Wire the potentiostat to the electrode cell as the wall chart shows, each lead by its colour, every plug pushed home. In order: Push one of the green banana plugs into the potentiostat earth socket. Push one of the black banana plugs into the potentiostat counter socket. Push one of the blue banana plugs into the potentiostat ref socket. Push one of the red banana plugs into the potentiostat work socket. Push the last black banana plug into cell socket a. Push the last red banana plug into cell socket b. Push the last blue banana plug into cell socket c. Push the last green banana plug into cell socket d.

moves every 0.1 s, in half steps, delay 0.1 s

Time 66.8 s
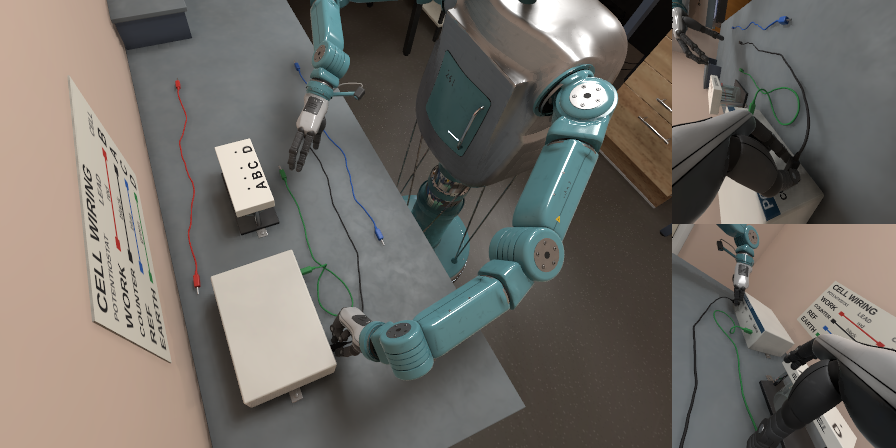C560 R494679400487594468464466413096t515488623i521606624m504606625e507637509 L514698292462588472531484406004t515466624i516440626m506455563e593647322

Lt500505500i499495499m500501507
Lt500502501m500501504
Lm500501507
Lm500500505
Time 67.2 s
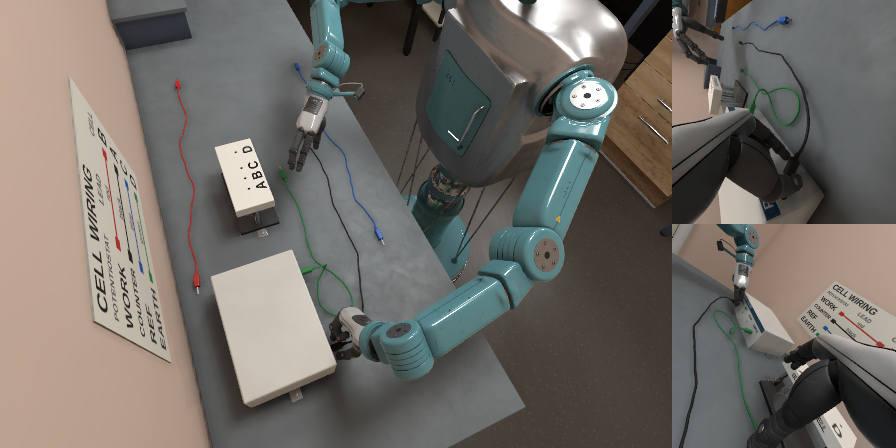C560 R494679400487594468464466413096t515488623i521606624m504606625e507637509 L514698292462588472531484406013t515473624i515433625m507456568e593647322

Lm500500505
hold
hold
L504488502
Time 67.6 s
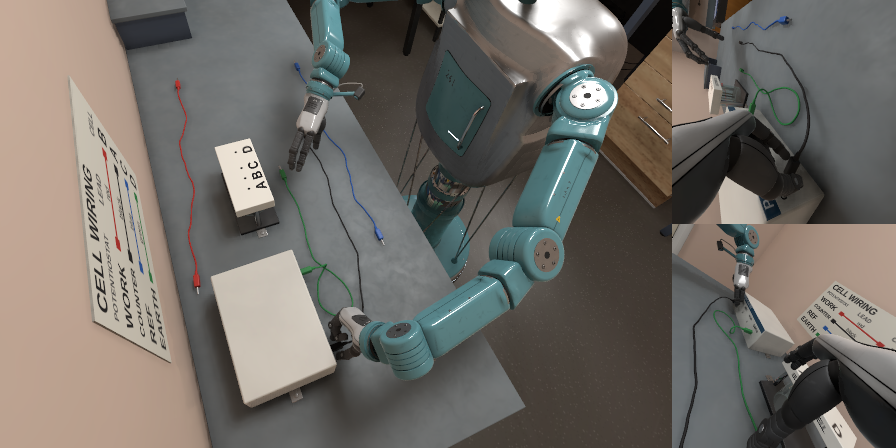C560 R494679400487594468464466413096t515488623i521606624m504606625e507637509 L514698292462588472531484406013t515473625i515433625m507457574e593647322

L508474503
L512464508500496500500
L515458513500490500500e543492479
L519452523500482500500
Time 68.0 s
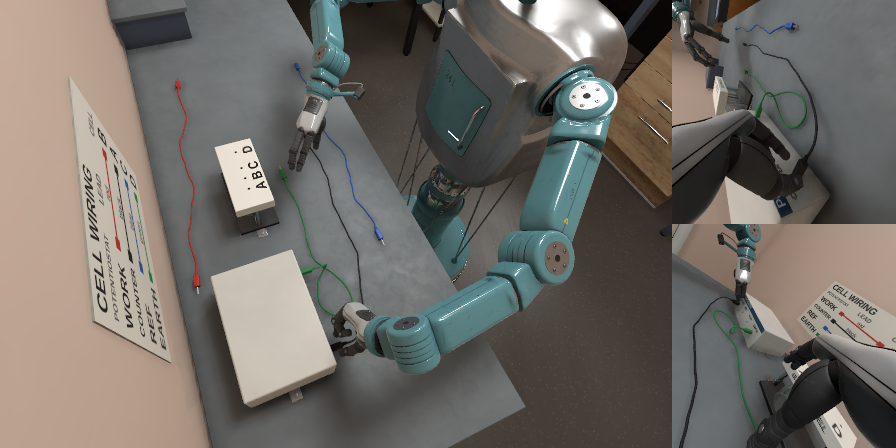C560 R494679400487594468464466413096t515488623i521606624m504606625e507637509 L515692293462588471533484407013t515473625i515433625m507457574e597647320

L524452535501476501500
L525460545501472501500
L523468552500472500500
L522482553501472501500
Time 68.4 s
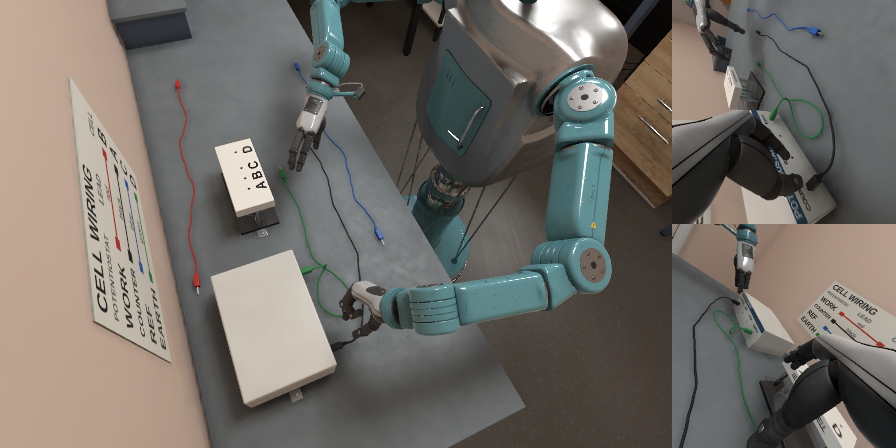C560 R494679400487594468464466413096t515488623i521606624m504606625e507637509 L520684299467588465547484413013t515473625i515433625m507457574e610645315

L520494552503472503500
L518502549503470506500
L518504549503470506500
L517504552501472504500
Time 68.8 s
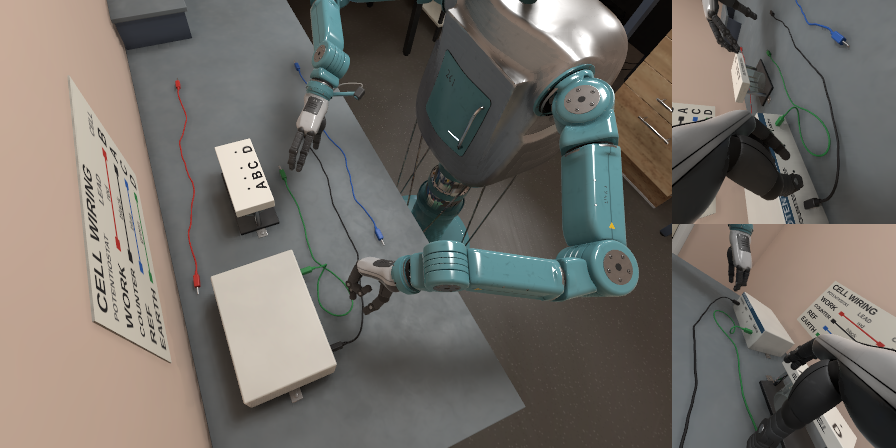C560 R494679400487594468464466413096t515488623i521606624m504606625e507637509 L525682311474587458567485427013t515473625i515433625m507457574e620644313

L516502553501472504500
L515502554501472504500
L513504553501470504500
L512506554503470503500
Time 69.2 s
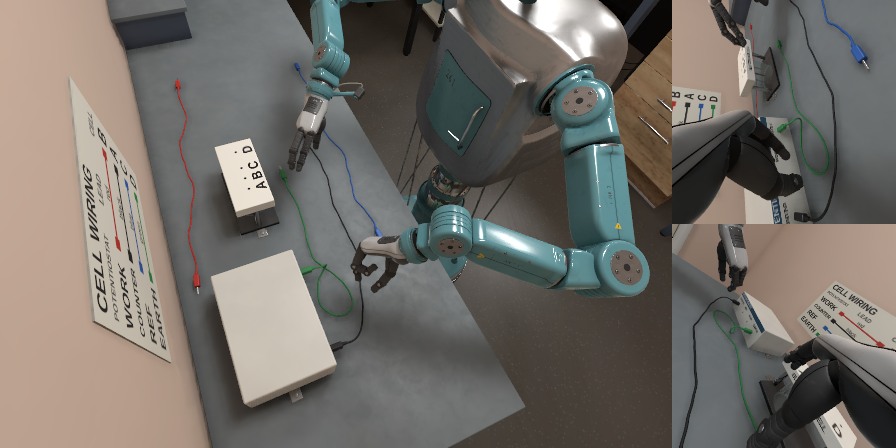C560 R494679400487594468464466413096t515488623i521606624m504606625e507637509 L528682322480586454581488442013t515473625i515433625m507457574e625645313

L512506554503472506500
L512506554501472504500
L513508553501470504500e477524510
L512508554501470504500
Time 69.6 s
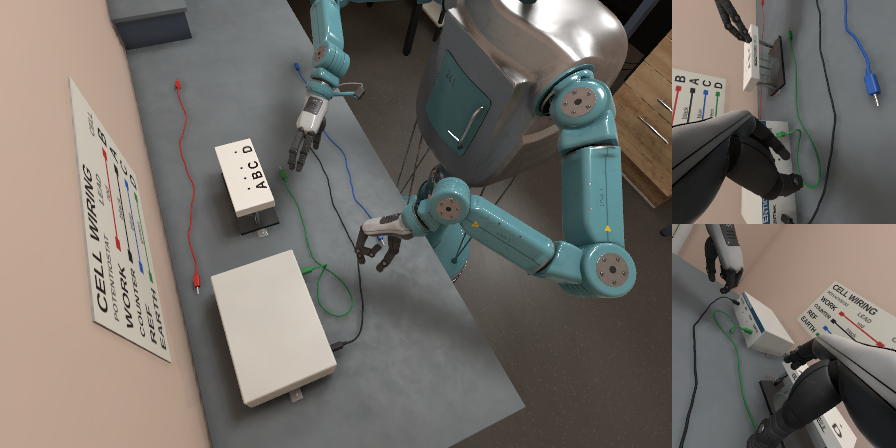C560 R494679400487594469464466413096t515488623i521606624m504606625e507637509 L531684333487586451592491461013t515473625i515433625m507457574e623649314

L510508553501470504500
L509510551501472504500
L509512549501472504500
L509512546501470504500
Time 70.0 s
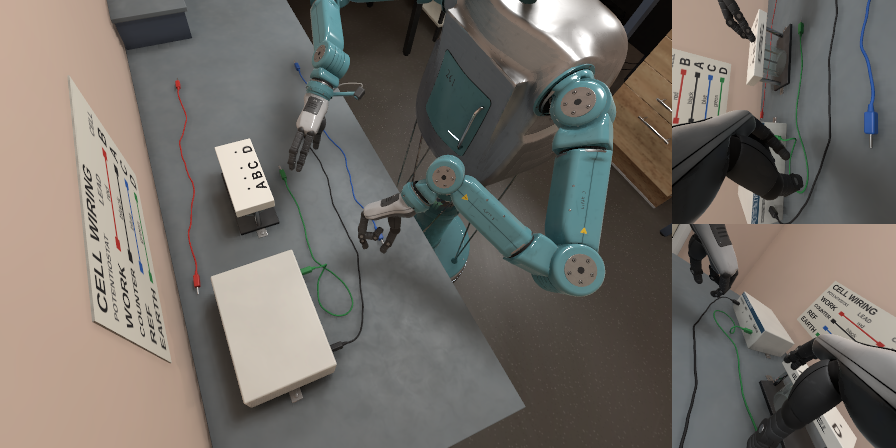C560 R494679400487594469464466413096t515488623i521606624m504606625e507637509 L534686344494587450598495481013t515473625i515433625m507457574e616656318

L509510543500470506500
L511510542498472504500
L511512539500472503500
L510516534500472503500
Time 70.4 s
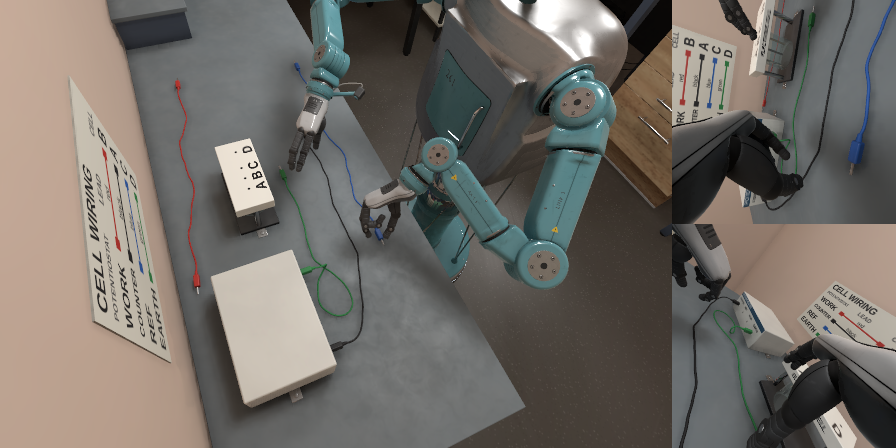C560 R494679400487594469464466413096t515488623i521606624m504606625e507637509 L536688353502587450600499502013t515473625i515433625m507457574e608664325

L508522533500472503500
L507530529500474500500e470522533
L505536523500476500500e464490508
L505536517500480500500e453452484
